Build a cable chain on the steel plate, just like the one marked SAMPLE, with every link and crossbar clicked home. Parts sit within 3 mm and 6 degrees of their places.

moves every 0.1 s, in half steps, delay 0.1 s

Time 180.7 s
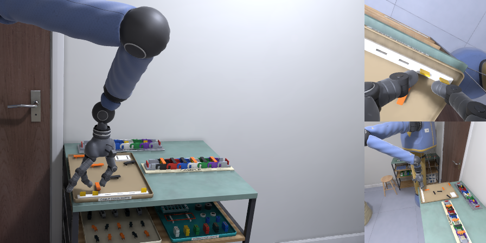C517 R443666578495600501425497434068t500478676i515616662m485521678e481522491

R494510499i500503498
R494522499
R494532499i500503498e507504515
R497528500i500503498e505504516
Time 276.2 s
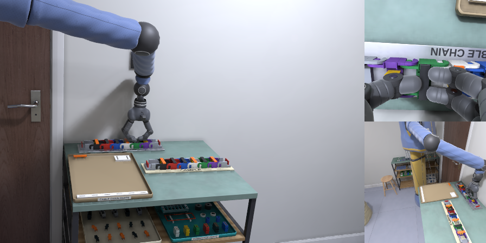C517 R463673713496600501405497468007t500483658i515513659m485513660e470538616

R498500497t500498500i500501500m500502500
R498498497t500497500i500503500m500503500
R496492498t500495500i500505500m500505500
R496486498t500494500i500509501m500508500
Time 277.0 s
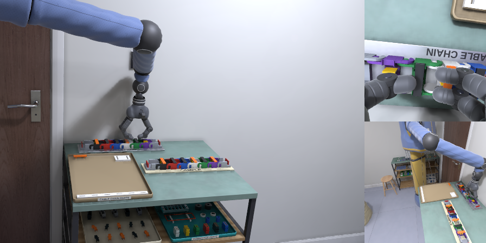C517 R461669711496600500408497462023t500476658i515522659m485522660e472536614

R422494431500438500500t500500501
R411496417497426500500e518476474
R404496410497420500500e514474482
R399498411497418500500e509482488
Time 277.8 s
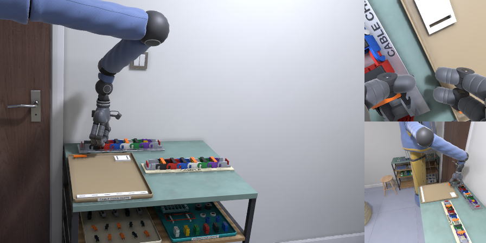C517 R424668678499600497489496401024t500476659i515523660m485522660e478527605

R419500436498438501500e494498512
R437506450498454501500
R461514469498472501500
R481518485498486501500
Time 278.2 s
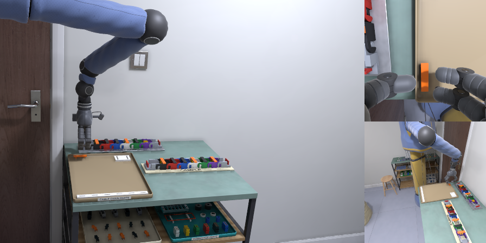C517 R409669665501600496530496405024t500476659i515523660m485522660e477527608

R494512495500494500500
hold
hold
hold
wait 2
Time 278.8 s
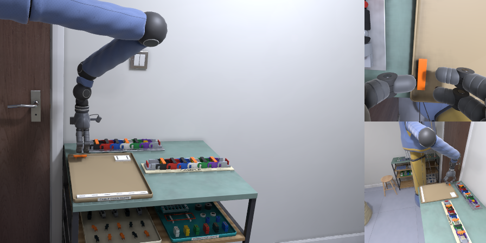C517 R408672664501600496534496406024t500476659i515523660m485522660e476529609

R496498501
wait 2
R497498500
hold
R498500497
R499506486
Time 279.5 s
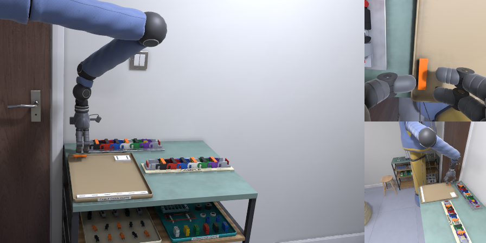C517 R408672665501600496534496406024t500476659i515523660m485522660e476529609

R501512474
R499520476
R498524484500502500500
R498518494
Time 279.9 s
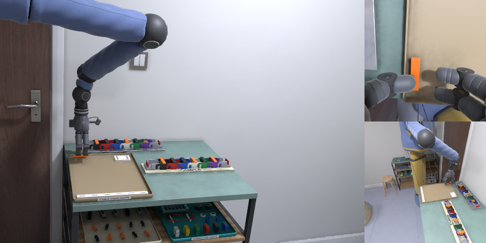C517 R408675661501600496534496406024t500476659i515523660m485522660e477531607

R497508500
R498502497
R500500490
R502500483
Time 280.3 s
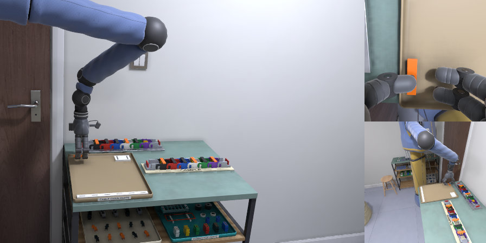C517 R408678660501600496533496406024t500476658i515523660m485522660e477533606

R503500478
R505500476
R506500475
R506500475
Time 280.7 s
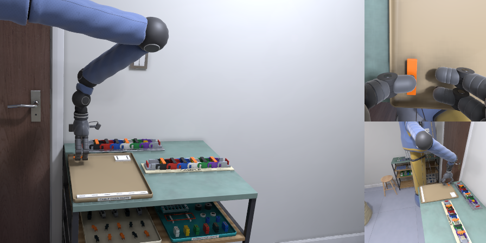C517 R409678656501600496533496406024t500476658i515523660m485522660e478533603

R505500476
R502498486
R500494493
R499486498
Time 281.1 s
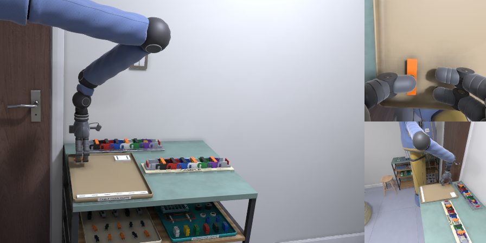C517 R410678652501600496533496406024t500476658i515523660m485522660e480532599

R496480501e499484506
R493480508e495484514
R489484516e495492514
R490488520
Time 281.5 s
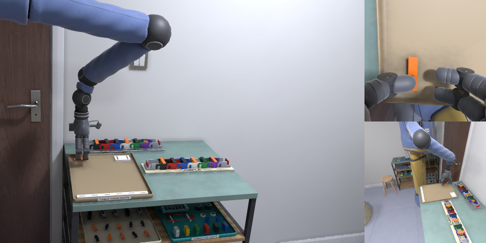C517 R410675653501600496533496406024t500476659i515523660m485522660e480530600

R490488520
R493490513
hold
hold
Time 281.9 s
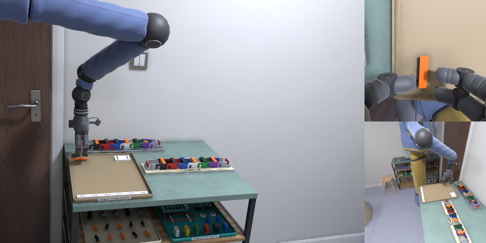C517 R409673657501600496533496406024t500476659i515523660m485522660e479529603

R499498498
hold
hold
R497488500
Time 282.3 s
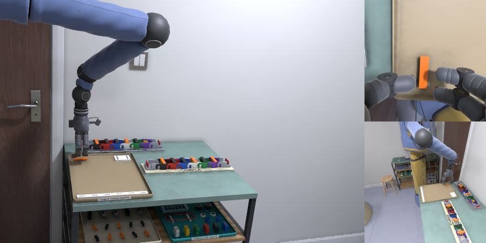C517 R409673657501600496533496406024t500476659i515523660m485522660e479529603

R497480500500506500500
R498482501500518500500
R498490501499532498500
R497494500499550498500
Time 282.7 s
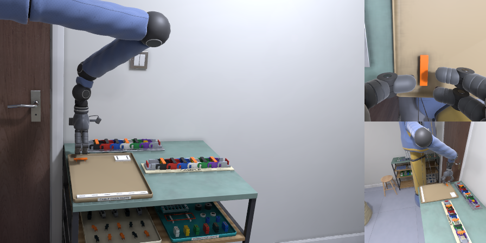C517 R409670657501600496528496404024t500476659i515523660m485522660e479528602

R497496500500564500500
R500498500500574500500e507516477
R500498500500578500500
R498496501500578500500
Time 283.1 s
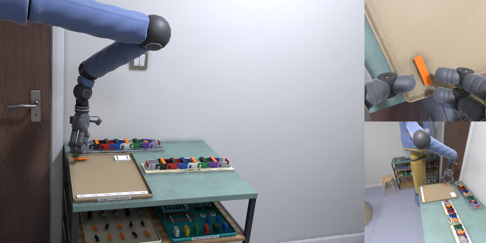C517 R409670657499600496485495401024t500476659i515523660m485522660e480531599

R497498500500578500500e508518474
R497498500500580500500
R497498500500580500500
R497498500500580500500e506516475
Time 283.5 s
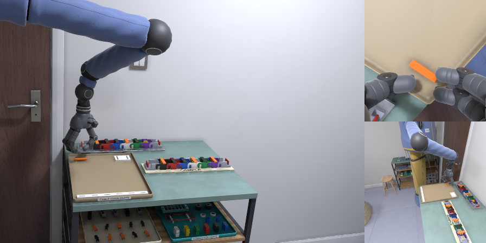C517 R409670657497600497433495426024t500476659i515523660m485522660e481534595

R499498498500578500500
R498496501502578499500
R497498500500580500500
R497498500500580500500e504514479
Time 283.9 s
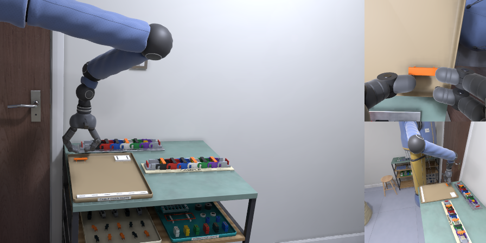C517 R409670657496600499403496474024t500476659i515523660m485522660e482538590

R500498500500580500500
R497496500500578500500
R496498498500578500500
R497498500500578500500e501514484
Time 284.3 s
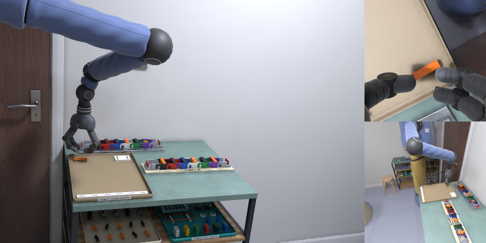C517 R409670657496600502405495532024t500476659i515523660m485522660e483541586

R497498500500580500500
R497498500500576500500
R497498500500570500500e500512490
R498498501502556499500
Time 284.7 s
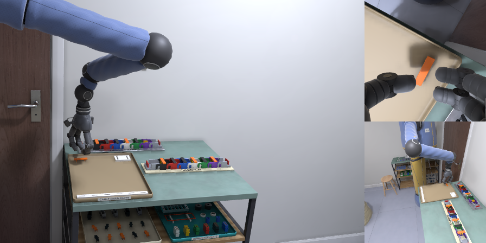C517 R409670657497600504438495578024t500476659i515523660m485522660e483545584

R497500500500540500500
R496506498500522500500
R497510500499510498500
R497508500
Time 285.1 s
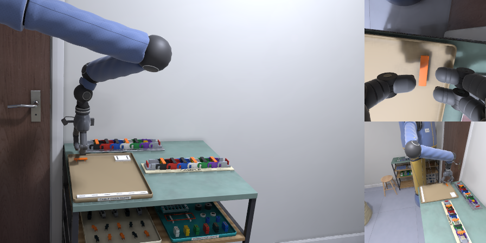C517 R409671658498600504465495593024t500476659i515523660m485522660e483546583

hold
hold
hold
R497510500
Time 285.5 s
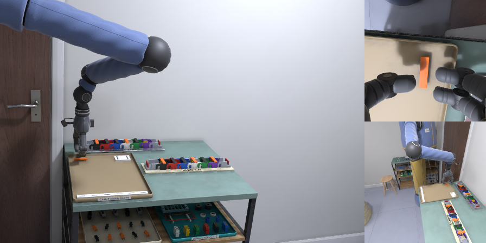C517 R409672658499600504466496594024t500476659i515523660m485522660e482547584

R497522500500502500500
R496528498
R496524498
R494514499
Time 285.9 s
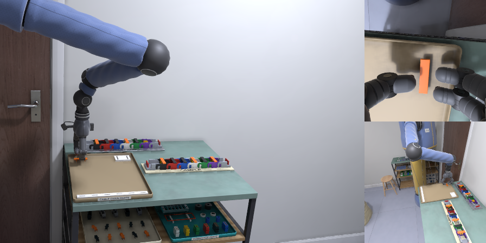C517 R409677658499600504467496594024t500476659i515523660m485522660e481550584

R496504501
R497498500
hold
Rt500504500i500496501m500496501
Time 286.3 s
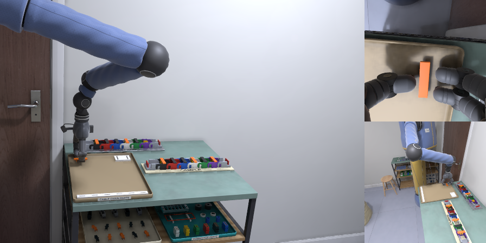C517 R409678658499600504467496594024t500476659i515523660m485522660e481551584

Rt500505500
Rt500505500i500495500m500495500
Rt500504500i500494500m500494500
Rt500503500i500495500m500494500
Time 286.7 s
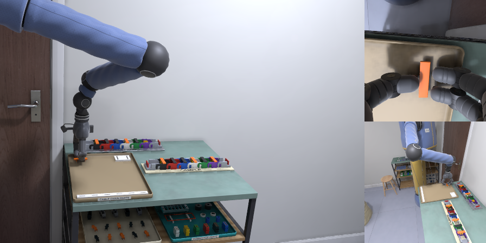C517 R409678658499600504467496594014t500481659i515518660m485518660e481551584

Rt500503500i500495500m500495500
Rt500504500i500494500m500494500
Rt500504500i500495500m500494500
Rt500500499i500499499m500499499
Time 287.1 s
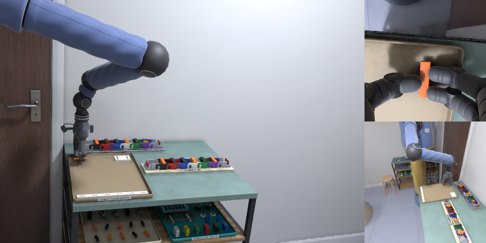C517 R409678658499600504467496594006t500484660i515513661m485512661e481551584

R497494500t500502497i500498497m500498497
R497488500t500504496i500497497m500497497
R497476500t500506497m500496498
R497466500e508478497
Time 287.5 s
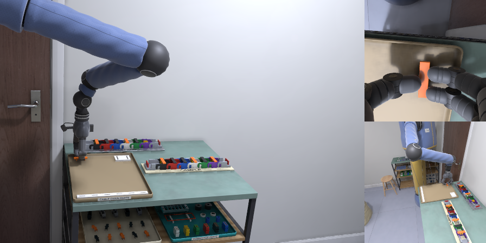C517 R409677658499600504467496594007t500483659i515512660m485512660e481551584

R501454504500498500500i500496498e510470497
R507448510500494500500e510466497
R523458523500482500500
R540476540500470500500
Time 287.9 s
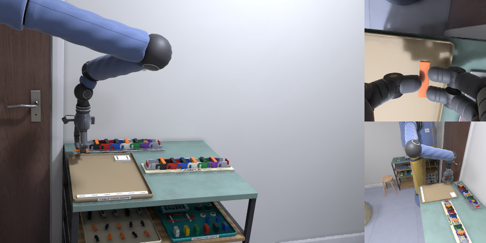C517 R410668659499600505463495593006t500483659i515512660m485512661e483545584

R563490560500456500500
R583494575500444500500e501474517
R593496585500438500500e497470530
R598496592502434499500e493470540
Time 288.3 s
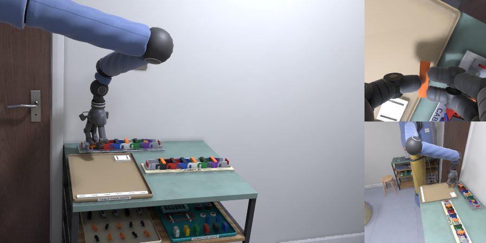C517 R425666672497600503434495575006t500483659i515512660m485512661e483540586

R596498593502432499500e488474550
R595496591500432497500
R596494593500432497500
R594494594502432499500
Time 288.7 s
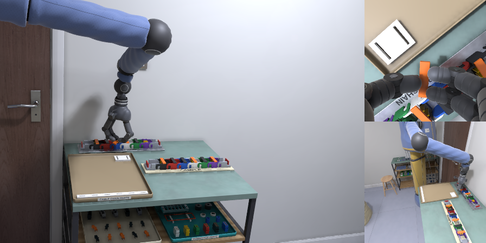C517 R446666692495600501406495535006t500483659i515512660m485512661e481534597

R594494594502432499500e463478584
R592494591503434498500e458480590
R578498579502444496500e453488584
R563502560502454496500e456498571
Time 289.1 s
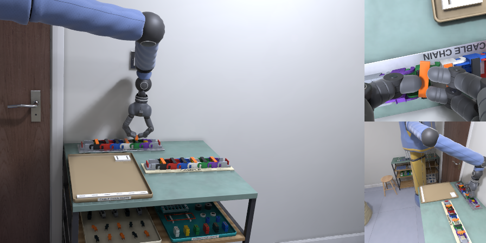C517 R466666711494600499401494488006t500483659i515512660m485512661e474529613

R542508538502468496500
R523512520500482497500
R508508507
hold
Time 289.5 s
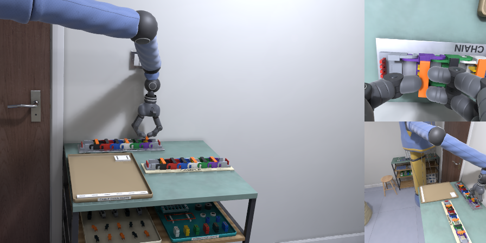C517 R474668719495600498405495468006t500483659i515512660m485512661e467529624

R496498498503500498500
hold
hold
R496502495511500502500
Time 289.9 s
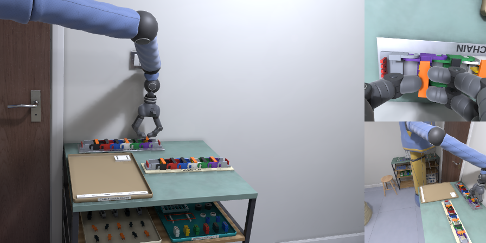C517 R474669719496600499405496468006t500483659i515512660m485512661e467529624

R496504491522500506500
R499506486518500504500
R498504491
hold
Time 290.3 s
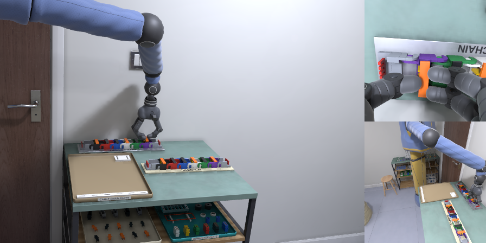C517 R474670718494599510406497467006t500483659i515512660m485512661e473530615

R497500500501500502500
R498500497
R498498494500500500500
R498496497493500498500
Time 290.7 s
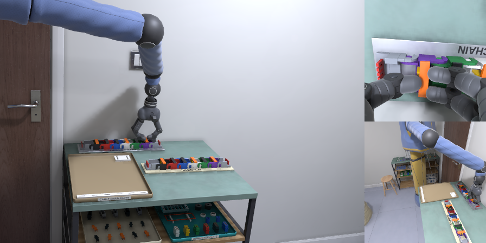C517 R474671718493599510406497467006t500483659i515512660m485512661e473531613

R497500500486500495500
R495502504485500494500
R495502504489500496500
hold
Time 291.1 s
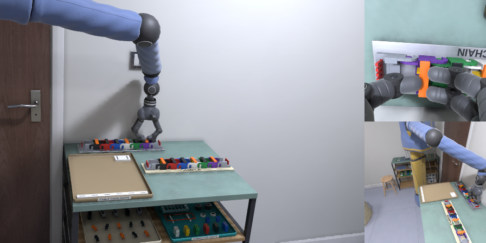C517 R474672717496600502405497468006t500483659i515512660m485512661e470531620

hold
R498500497
R498504497t500506496i500497499m500495497
R496506498
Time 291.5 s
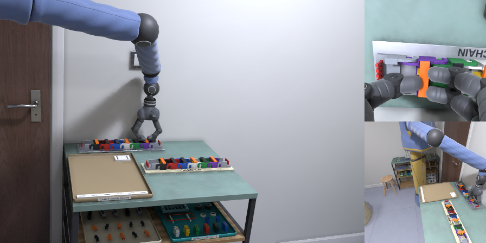C517 R474672717496600501405497468006t500483659i515512660m485512661e468531622

R495508496
R495508496
R495508496
hold
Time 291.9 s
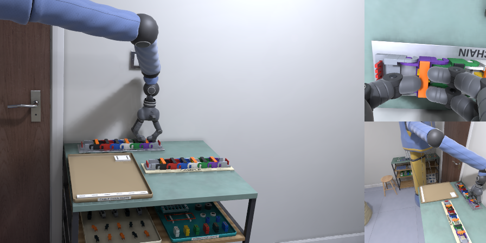C517 R474673718496600501405497468007t500483658i515512660m485512660e468531622

hold
hold
R498506497t500503499i500499500m500498499
R498502497t500500501i500499500m500499500
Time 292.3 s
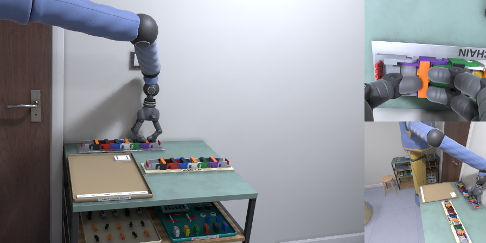C517 R474673718496600501405497468007t500483658i515512660m485512660e468532622

Rt500498500i500501500m500501500
R498500497t500497500i500503500m500503500
R498494497t500495500i500505500m500505500
R496486498t500493500i500511501m500511501
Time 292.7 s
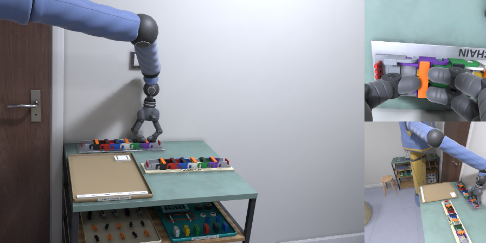C517 R474673717496600501405497467010t500480659i515513659m485513659e468532622

R496478498t500496500i500510501m500510501
R496468498i500506501m500506500
R497452500i500501500
R497440500
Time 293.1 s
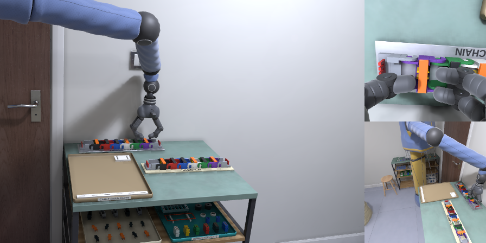C517 R474668717496600501405497468025t500475658i515523660m485523660e469529621

R497446500
R499462498
R497482500
hold
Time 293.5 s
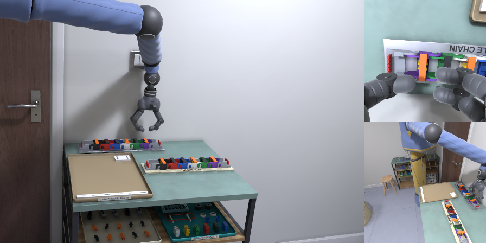C517 R474659717496600501405497467025t500475659i515522660m485523660e471524619

R497496500
hold
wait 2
R498496497
hold
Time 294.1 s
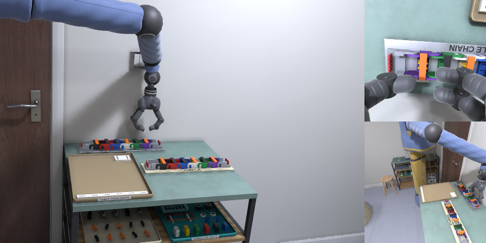C517 R474659717496600501405497467025t500475659i515522660m485523660e471523619

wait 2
Rt500498503i500503503m500502503
Rt500485513i500517513m500516513
Rt500462520i500541520m500541520
Rt500446515i500554515m500554515
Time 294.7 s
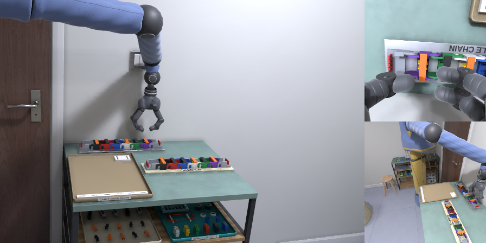C517 R474659717496600501405497467035t500471664i515528665m485528665e471523618

Rt500453505i500547504m500547504
Rt500472498
Rt500487497i500512497m500512497
hold
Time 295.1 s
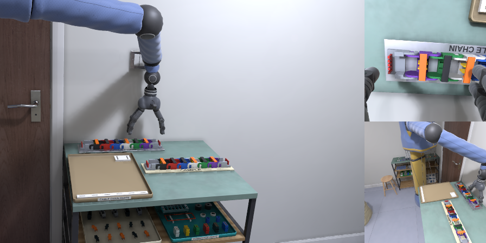C517 R474659717496600501405497467150t500413679i515586679m485586680e471523618

hold
R491496494499508498500t500507500i500492500m500492500
R482496489499518498500t500512500i500488500m500488500e500506500
R464496482500532500500i500489500m500489500e507510490
